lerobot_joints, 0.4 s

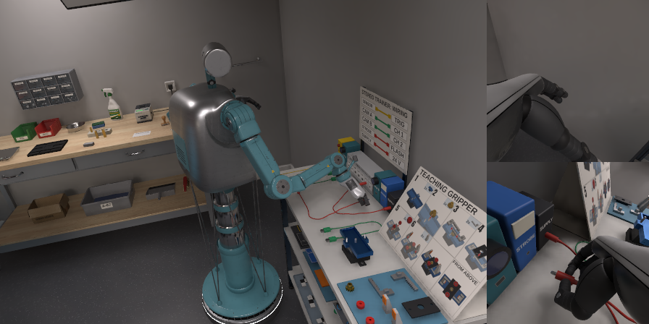R joints 9 29 -2 94 -6 -87 117, 447 -478 39, 44 2 -90, -25 -96 -15, 1, tips 18 35 106, 19 57 107, 6 45 62. L joints -28 51 35 134 57 -54 67, 398 361 263, 39 -60 -70, -84 -54 0, 96, tips 15 12 123, 21 -106 124, 4 -106 125. Torso joints 420. Base. Camera -475 -1414 933, 35 82 -45, 88 -45 -13
{"right_j1.pos": 8.8, "right_j2.pos": 28.8, "right_j3.pos": -2.5, "right_j4.pos": 93.9, "right_j5.pos": -5.7, "right_j6.pos": -87.0, "right_j7.pos": 117.0, "right_grip.pos": 1, "right_thumb_x.pos": 18.2, "right_thumb_y.pos": 35.0, "right_thumb_z.pos": 105.8, "right_index_x.pos": 19.2, "right_index_y.pos": 56.9, "right_index_z.pos": 107.3, "right_middle_x.pos": 6.3, "right_middle_y.pos": 45.3, "right_middle_z.pos": 62.5, "left_j1.pos": -28.4, "left_j2.pos": 51.0, "left_j3.pos": 35.0, "left_j4.pos": 133.8, "left_j5.pos": 57.0, "left_j6.pos": -53.8, "left_j7.pos": 67.1, "left_grip.pos": 100, "left_thumb_x.pos": 15.2, "left_thumb_y.pos": 11.9, "left_thumb_z.pos": 123.1, "left_index_x.pos": 21.2, "left_index_y.pos": -105.6, "left_index_z.pos": 124.2, "left_middle_x.pos": 4.1, "left_middle_y.pos": -106.2, "left_middle_z.pos": 125.3, "t1.pos": 419.7, "forward.pos": 0.0, "left.pos": 0.0, "turn_left.pos": 0.0}

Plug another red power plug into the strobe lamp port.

{"right_j1.pos": 16.6, "right_j2.pos": 27.4, "right_j3.pos": -3.0, "right_j4.pos": 82.4, "right_j5.pos": -7.2, "right_j6.pos": -85.2, "right_j7.pos": 117.7, "right_grip.pos": 0, "right_thumb_x.pos": 19.4, "right_thumb_y.pos": 44.0, "right_thumb_z.pos": 101.8, "right_index_x.pos": 20.2, "right_index_y.pos": 47.9, "right_index_z.pos": 102.5, "right_middle_x.pos": 6.3, "right_middle_y.pos": 45.4, "right_middle_z.pos": 62.4, "left_j1.pos": -28.4, "left_j2.pos": 51.0, "left_j3.pos": 35.0, "left_j4.pos": 133.8, "left_j5.pos": 57.0, "left_j6.pos": -53.7, "left_j7.pos": 67.0, "left_grip.pos": 100, "left_thumb_x.pos": 15.1, "left_thumb_y.pos": 11.9, "left_thumb_z.pos": 123.1, "left_index_x.pos": 21.2, "left_index_y.pos": -105.6, "left_index_z.pos": 124.3, "left_middle_x.pos": 4.1, "left_middle_y.pos": -106.1, "left_middle_z.pos": 125.3, "t1.pos": 419.7, "forward.pos": -0.1, "left.pos": 0.1, "turn_left.pos": 0.0}
